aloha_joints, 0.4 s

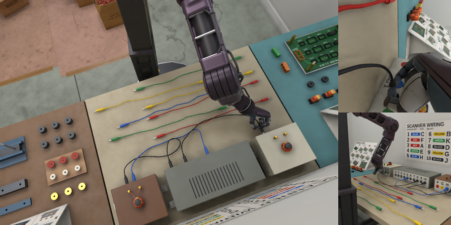R joints 25 75 -94 93 -31 -57 85, 323 -511 34, 11 -74 -66, 99 14 0, 2, tips 16 28 90, 15 48 92, 5 37 53, -9 36 47, -19 35 43. Torso joints 787. Base. Camera -41 -739 965, 1 36 -93, 99 -14 -5
[0.444, 1.311, -1.637, 1.624, -0.542, -0.996, 1.486, 0.02, 0.016, 0.028, 0.090, 0.015, 0.048, 0.092, 0.005, 0.037, 0.053, -0.009, 0.036, 0.047, -0.019, 0.035, 0.043, 0.787, 0.000, 0.000, 0.000]

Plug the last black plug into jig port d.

[0.445, 1.311, -1.635, 1.604, -0.545, -0.977, 1.495, 0.00, 0.017, 0.045, 0.081, 0.019, 0.032, 0.082, 0.005, 0.037, 0.053, -0.009, 0.036, 0.047, -0.019, 0.035, 0.043, 0.787, 0.000, 0.000, 0.000]
